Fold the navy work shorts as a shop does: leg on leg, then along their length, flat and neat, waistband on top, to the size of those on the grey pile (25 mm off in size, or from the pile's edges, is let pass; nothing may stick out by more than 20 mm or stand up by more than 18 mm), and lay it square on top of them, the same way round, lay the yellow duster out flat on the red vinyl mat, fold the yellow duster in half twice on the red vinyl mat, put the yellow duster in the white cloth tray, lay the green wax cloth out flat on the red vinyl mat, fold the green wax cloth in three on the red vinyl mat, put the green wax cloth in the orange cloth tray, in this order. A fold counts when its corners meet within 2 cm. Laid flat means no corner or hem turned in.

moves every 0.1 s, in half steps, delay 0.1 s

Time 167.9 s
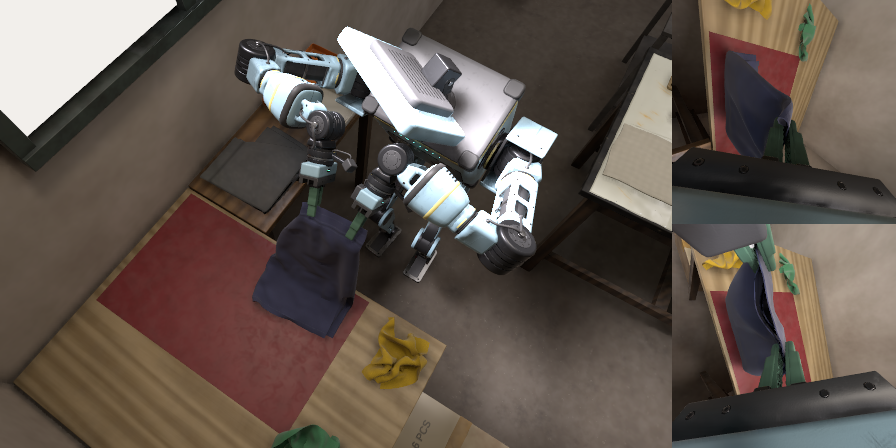C565 R485757378484567427462428442006e445730476 L508757363454569444463428442005e592735346

R523528536506500497500 L525528537506500497500
R518520526506500497500 L518520526505500496500
R508514514 L508514514
hold
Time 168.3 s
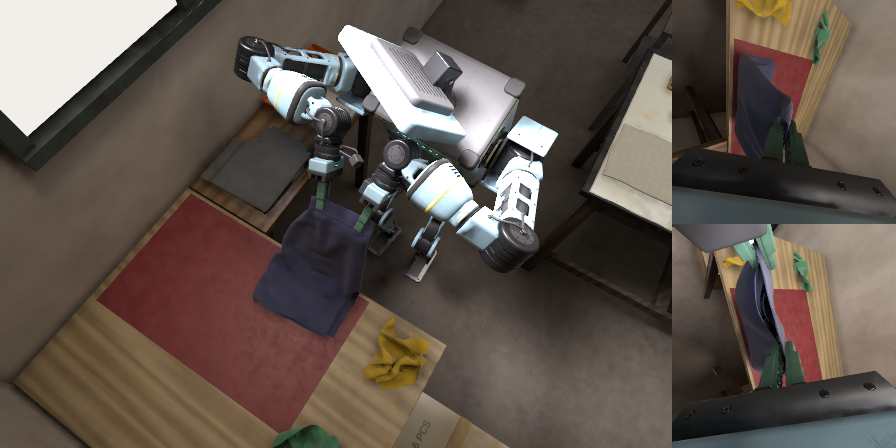C565 R490763385487571430461432438006e445730479 L513763370456572447461431439005e592733346

hold
hold
hold
hold
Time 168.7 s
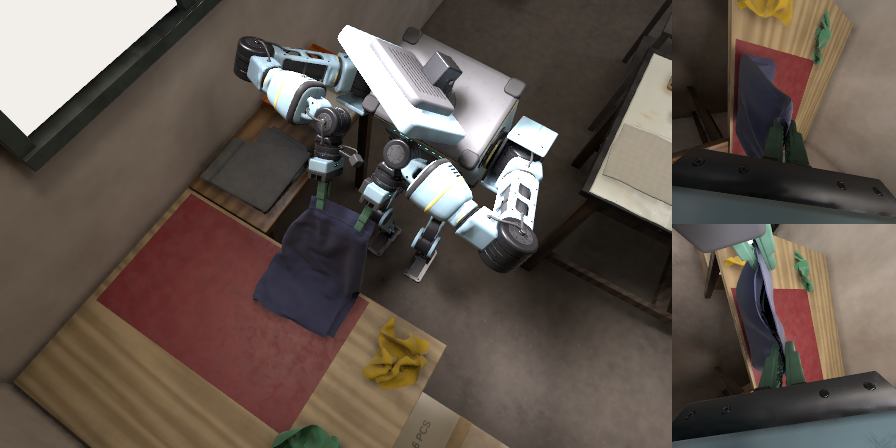C565 R490763385487571431461432438006e444731479 L513763370456572447461431439005e592733346

hold
hold
hold
L500498500503500499500
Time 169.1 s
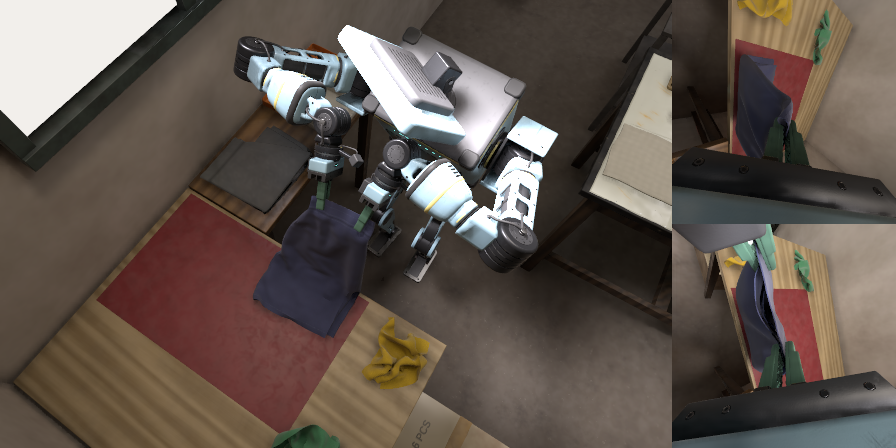C565 R490763385487571431461432438006e444731479 L513763370456572447461431439005e592733346

hold
hold
hold
hold
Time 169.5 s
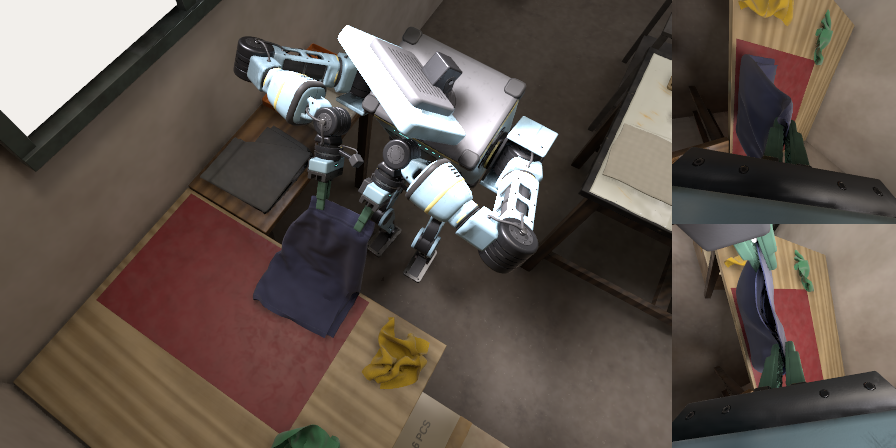C565 R490763385487571431461432438006e444731479 L513763370456573447461432438005e592734346

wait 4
R503512495505500496500 L502514497504500497500
R502528488510500494500 L501530489510498494500
R498544478517498491500 L498546478518498489500
R494550469520498488500 L493552471521498487500
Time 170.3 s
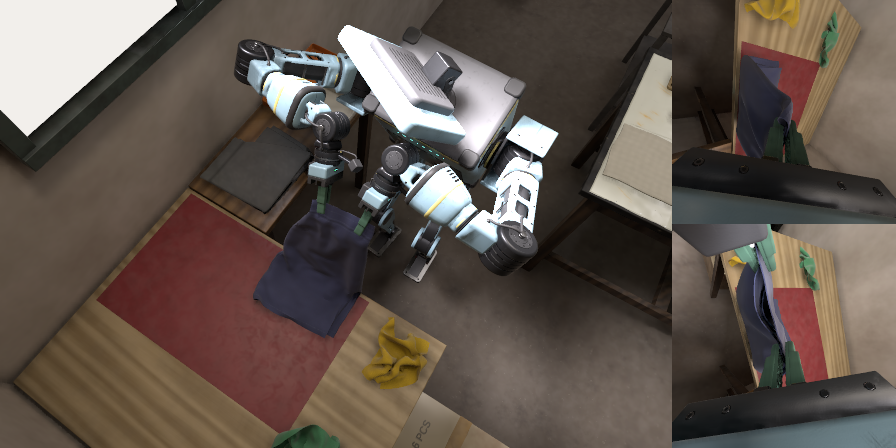C565 R490767383489575434459436435006e444731477 L513767368459577451459436435005e593736345

R486546460518498487500 L485546462520498488500
R480538454515498490500 L480536454517498491500
R476532452514498492500 L479532452516498493500
R475530450514498492500 L478530453514498492500
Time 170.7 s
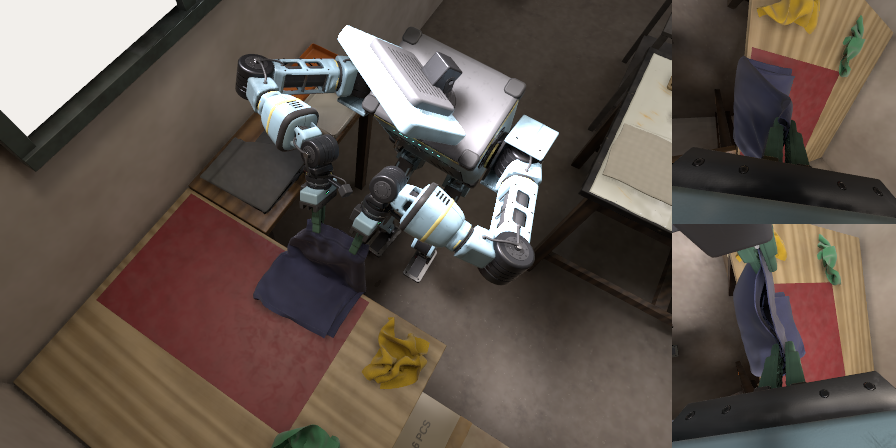C565 R486777374497583445455450426006e445736469 L509777359467586462455450426005e593743343

R476532452515498490500e512514458 L478532453514498492500
R478534453514498492500 L477534455514498492500
R478536453514498492500 L479536456514500492500
R480540454514500492500 L479538456516500493500
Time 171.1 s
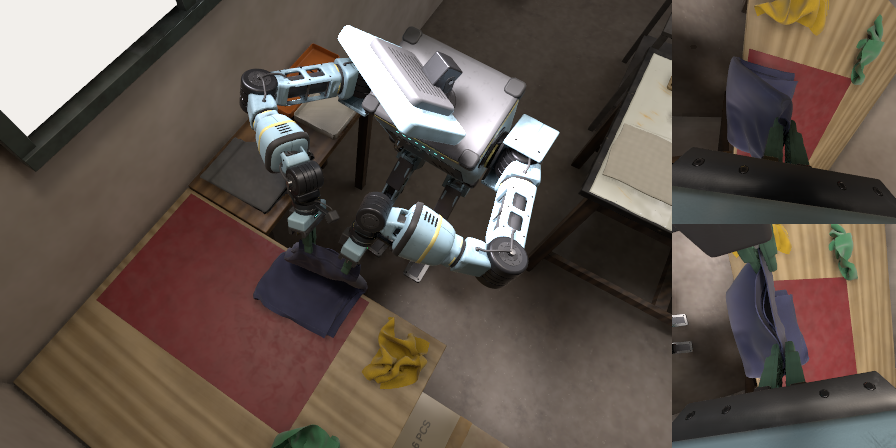C565 R481784363503589455454461420006e447740459 L504784349473592471454461420005e592749342

R480540454514500492500 L479540456516498493500
R480538457514498492500 L480540459514498492500
R483532465510498494500 L485532466511498492500
R489522475506500497500 L489522478507500495500
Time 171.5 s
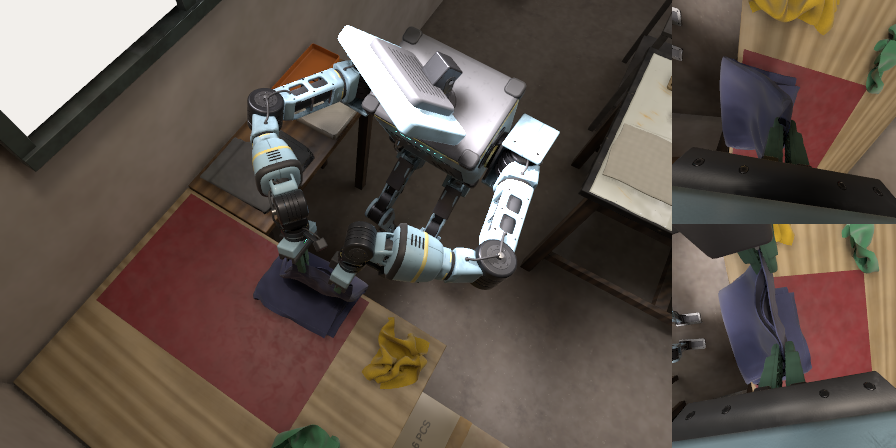C565 R477793353510593465452473416006e452746448 L500793340479596482452474416005e588754343

R495510488504500497500 L496510491
L499502497
hold
hold
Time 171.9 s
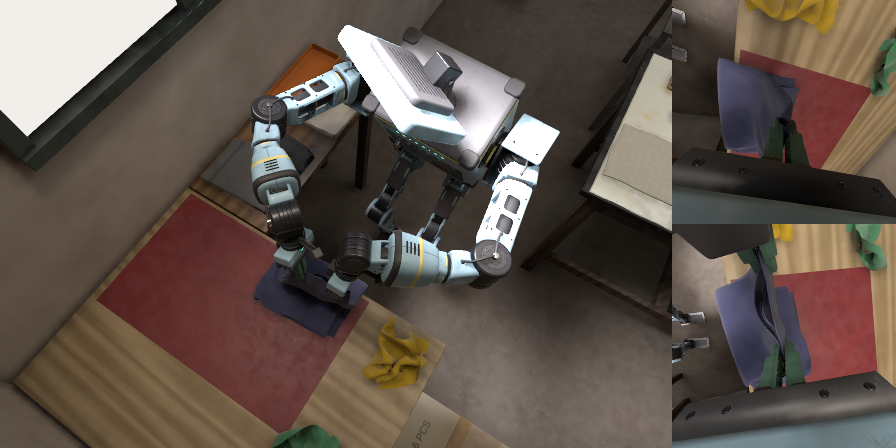C565 R476795351511594467452476415006e454749444 L499795338480597484452476416005e586755344

hold
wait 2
R501500503 L501500503
L503500504 B502500500
R502500505 L502500505 B503500501
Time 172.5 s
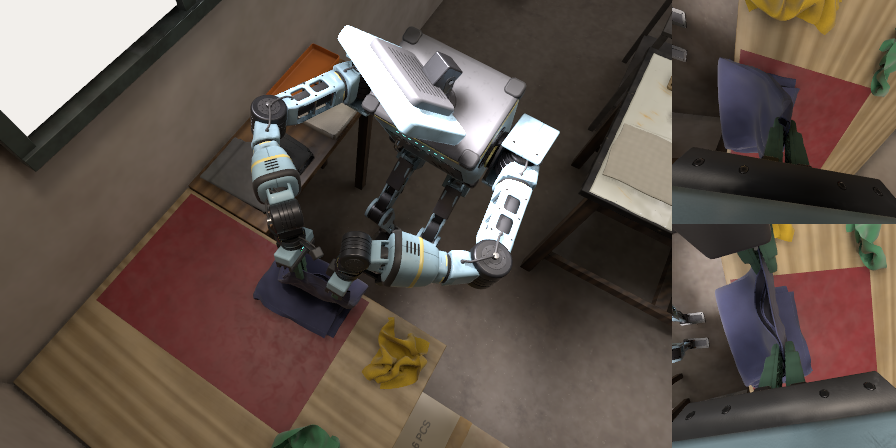C565 R476795351511594467452476416006e454749445 L499795338480597484452476416005e586755344

R502500508 L501500507 B504500501
R503500511500502500500 L503500511 B505501501
R504498514 L504500514 B506501502
R507500516 L506500515503500499500 B508500502
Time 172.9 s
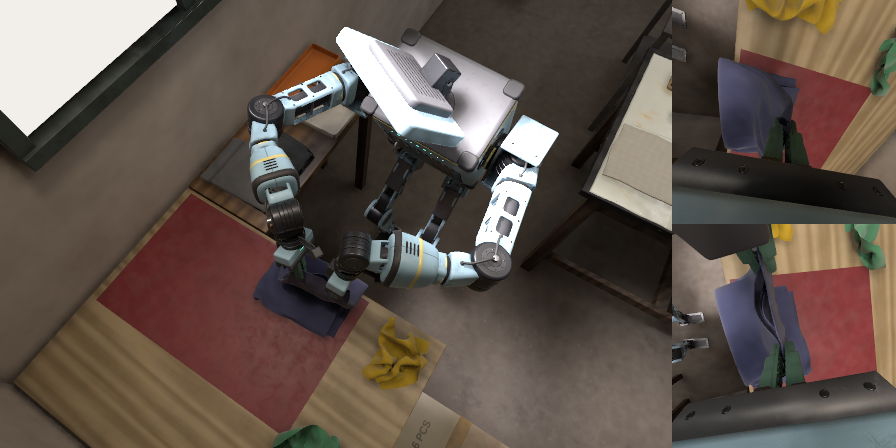C565 R476795351511594467452476416006e452748444 L499795338480597483452476416005e586755342

R506500517e495490513 L506500517503502499500 B509500502
R505500519 L504500518e505492498 B510501503
R505500524 L507500520 B510501503
R510498524500502500500 L508496523 B511501503
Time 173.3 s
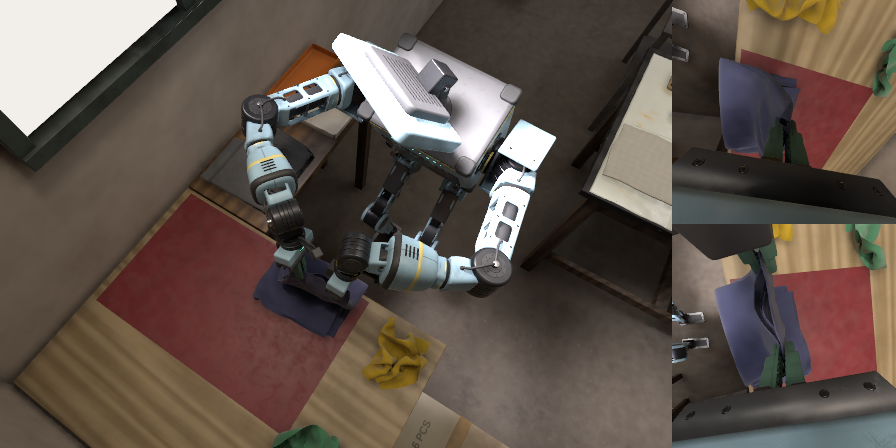C565 R476794351511594467452476416006e449747443 L499795338480597484452476415005e585755338

R508504527 L508504527501502498500 B512500503
R508500527 L506500526 B514500504
R508500530501502498500 L508500527500502500500 B515501504
R509500528 L509500528 B515501504
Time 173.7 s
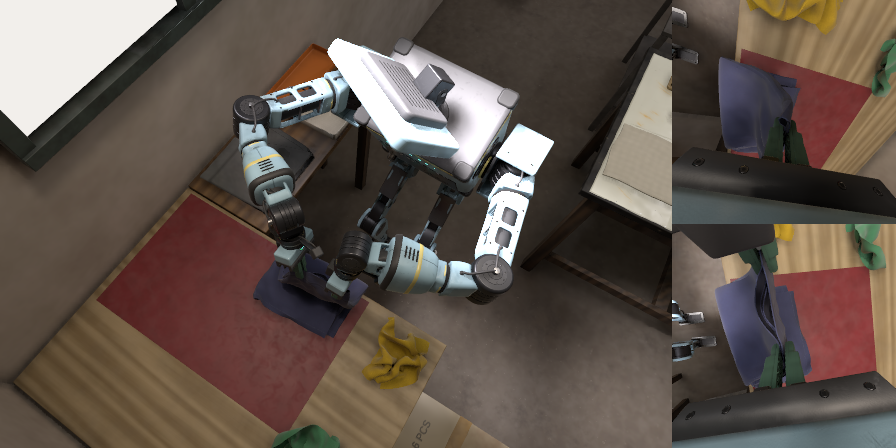C565 R476795352511594467452476416006e443746442 L499795338481597484452476415005e585754334

R511498529 L511500529 B515501504
R511498534500502500500 L511500534501502498500 B515501505
R510500535 L509500533 B516501505
R511500534502502501500 L509500533502502501500 B517501504
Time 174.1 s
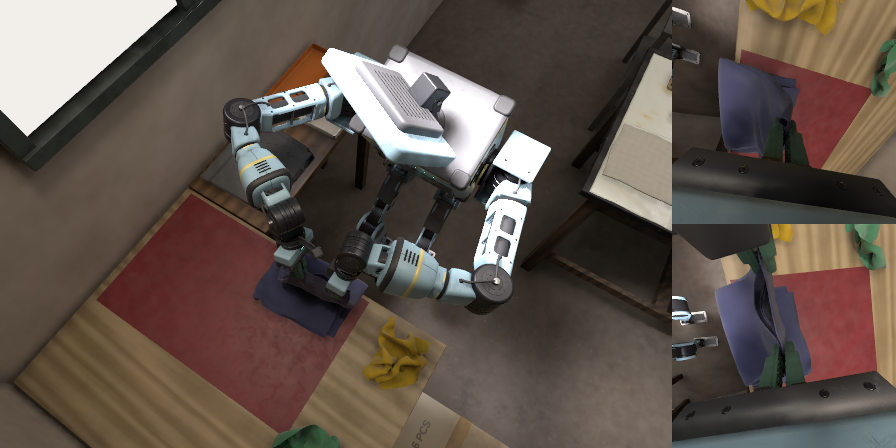C565 R476795351511594467452476416006e437746439 L499795338481597484452476415005e584754328

R511500534 L509500533 B517501504
R511500534500502500500 L510500531501502498500 B516501505
R512500536 L511498534 B516501505
R512500536e492494523 L510498535500502500500 B517501504
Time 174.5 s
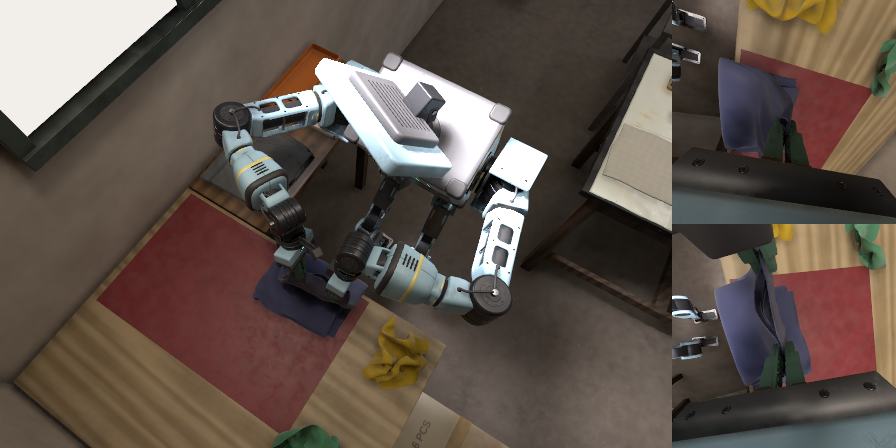C565 R476795351511594467452476416006e431745436 L499795338481597484452477415005e582754322

R511500534501502498500 L509500533 B517501504
R512500532 L510502531502502501500 B517501505
R511500534 L510500531 B516501505
R509498533502502501500 L510500531501502498500 B515501504
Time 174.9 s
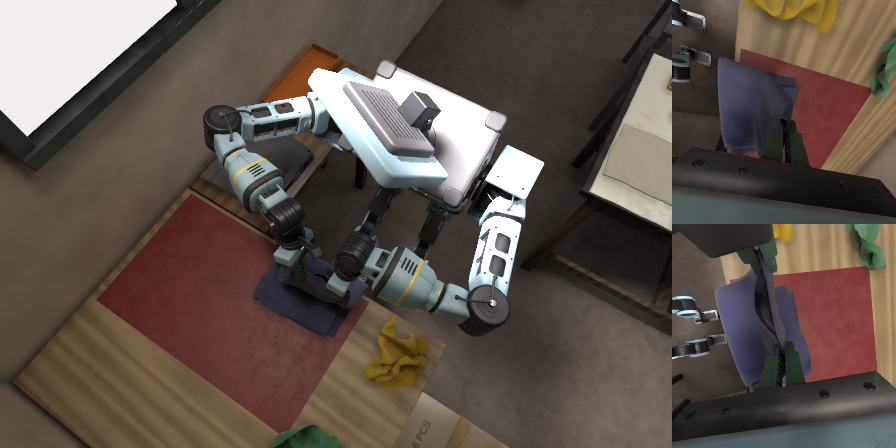C565 R476795351511594467452476416006e426744433 L499795338480597484452476415005e580754316

R510500531 L509500533 B515501504
R510500531500502500500 L508500530500502500500 B514501504
R508500527e496492519 L509500525 B513501504
R508498527500502500500 L509498525500502500500 B513501504
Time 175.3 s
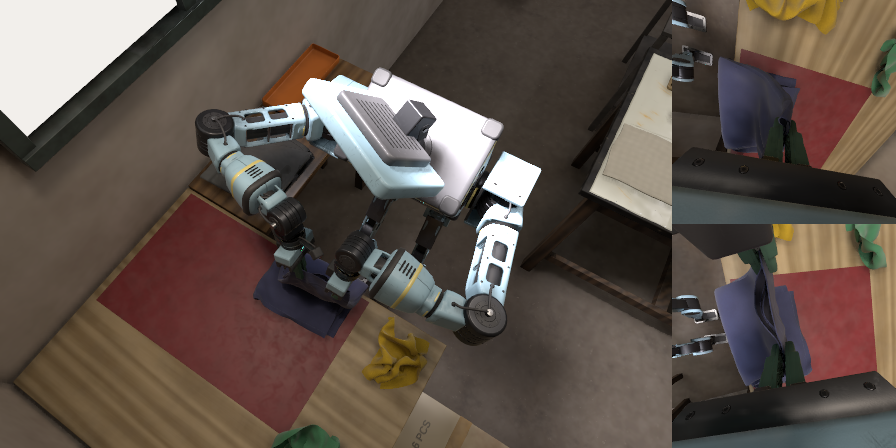C565 R476795351511594467452476416006e421744429 L499795338480597484452476415005e577754311

R509498525 L509498525501502498500 B513500503
R508500523 L505500524 B512500503
R506502522 L504502521 B510501503
R507500520 L506500517500502500500 B509501503
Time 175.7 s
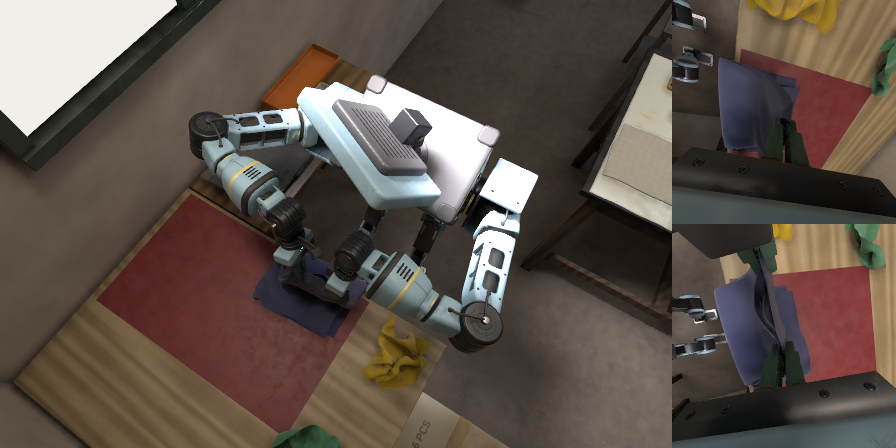C565 R475795351511594467452476416006e418743426 L499795338481597484452477415005e574754306

R509498517500502500500 L507498516 B508500502
R506500515 L504500514 B507500502
R502500513 L502500513 B506500501
R501500510 L503500511 B505500501
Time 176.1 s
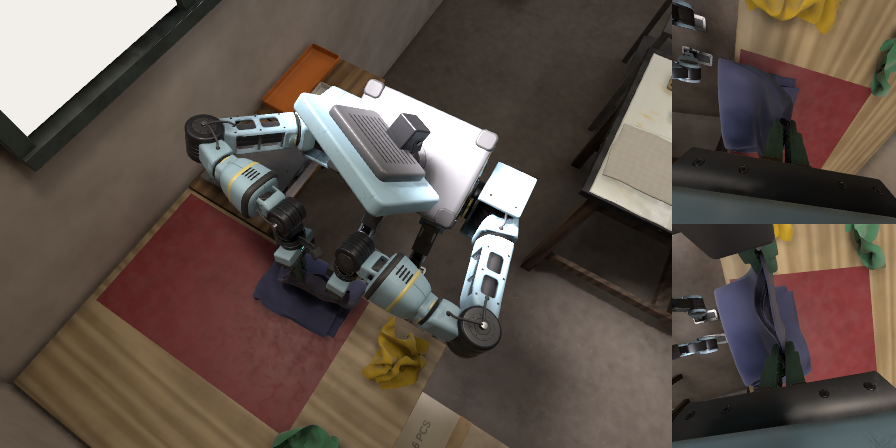C565 R476795351511594467452476416006e416743424 L499795338481597484452476416005e573753304

R502498508 L502500508 B504500501
L502500505
R501500503
hold
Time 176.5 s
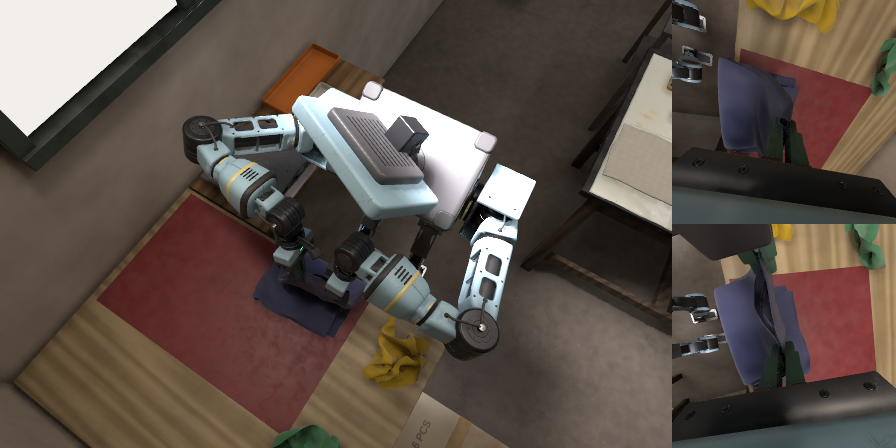C565 R475795351511594467452476416006e414743423 L499795338481597484452477415005e572753302

R502500501
hold
hold
hold
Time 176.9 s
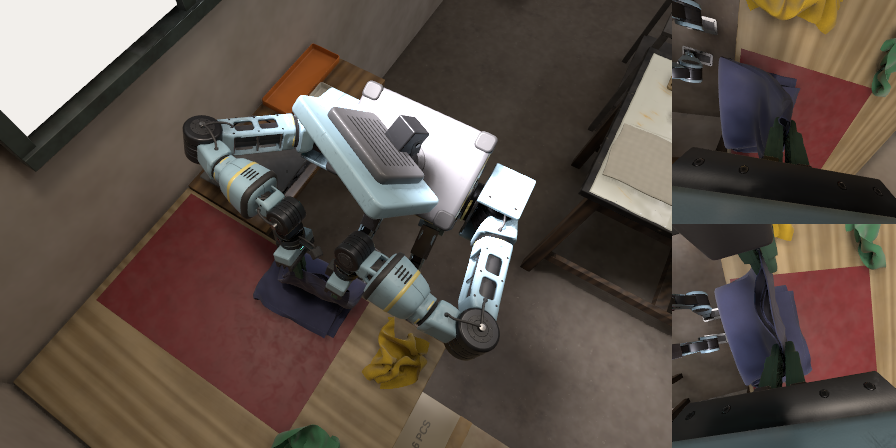C565 R476795351511594467452476416006e414743423 L499795338481597484452476415005e572753302

R498508492504500497500 L498508492504500497500
R494520483507500495500 L494518483507500495500
R489532471513500493500 L491532472513498493500
R486540464517498491500 L489540466517498491500
R485542462517498491500 L488542464518500492500
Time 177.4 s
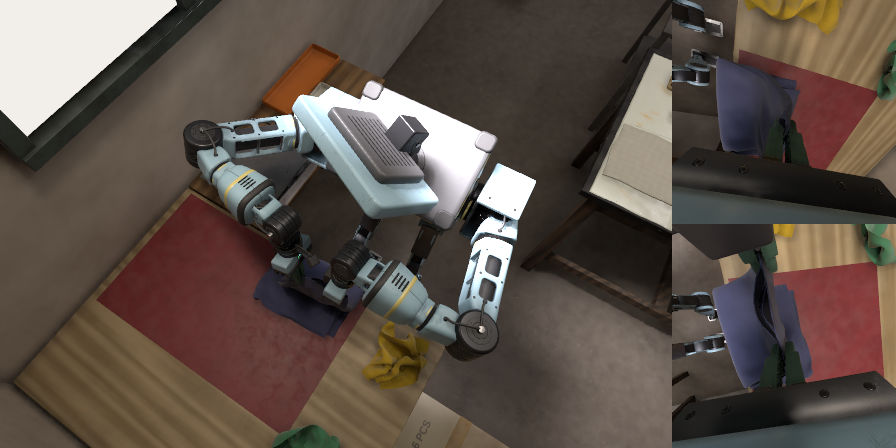C565 R474799348514595472451482414006e415745420 L497799334484598489452482414005e572757302

R485542462517498491500 L488542464517500491500
R486542464517498491500 L489544466517498491500
R486544464518500489500 L486544467517498491500
R486546464518500489500e515524460 L487544465517498491500
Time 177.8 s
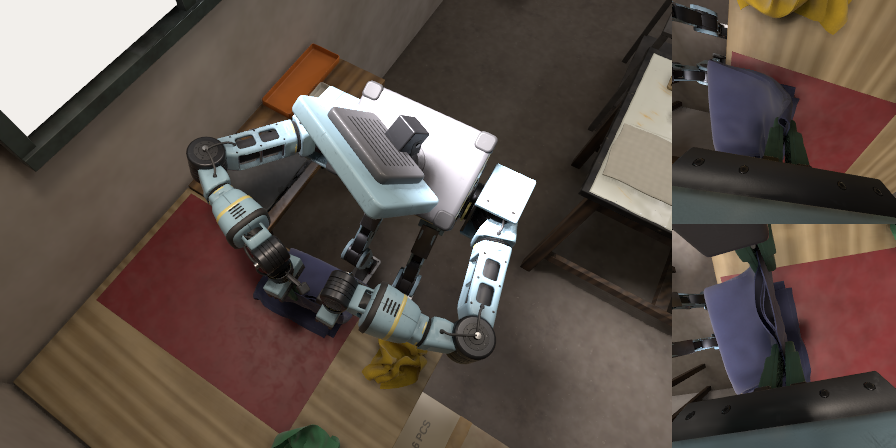C565 R471808340521597486452497412006e417752412 L495809327491600502452498412005e573764301

R486546464517498491500 L488544468518498492500
R486544464517498491500 L488546468519498490500
R486544467517498491500 L486544467518498489500
R485548469517498491500 L486546467517498491500
